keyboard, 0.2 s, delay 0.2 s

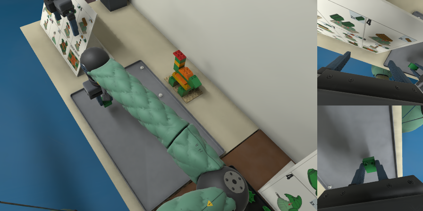R -164 733 482, 0 100 0, -82 0 -58, 30. L -323 597 735, 0 100 0, 70 0 -71, 110. Camera 1594, 4 84 53, 100 -5 0

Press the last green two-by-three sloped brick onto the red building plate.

R> d36 r15 w23 x30
